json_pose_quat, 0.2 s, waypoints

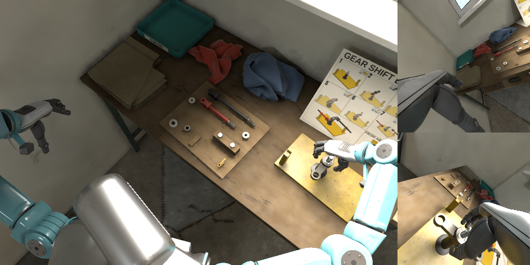R 558 -490 930, 0 0 -100, 50 87 0, 55, tips 15 12 124, 21 81 126, 4 82 126. L 378 278 1161, 0 0 -100, -100 0 0, 96, tips 15 12 123, 21 -106 124, 4 -106 125. Base. Camera 138 -220 1830, 42 16 -89, 25 -97 -5
{"right": {"position": [0.558, -0.490, 0.930], "rotation": [0.001, -0.257, -0.967, 0.000], "gripper": 0.055, "thumb": [0.015, 0.012, 0.124], "index": [0.021, 0.081, 0.126], "middle": [0.004, 0.082, 0.126]}, "left": {"position": [0.378, 0.278, 1.161], "rotation": [0.000, 0.707, -0.707, 0.000], "gripper": 0.096, "thumb": [0.015, 0.012, 0.123], "index": [0.021, -0.106, 0.124], "middle": [0.004, -0.106, 0.125]}, "base": [0.000, 0.000, 0.000]}

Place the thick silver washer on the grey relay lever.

{"right": {"position": [0.558, -0.490, 0.932]}}
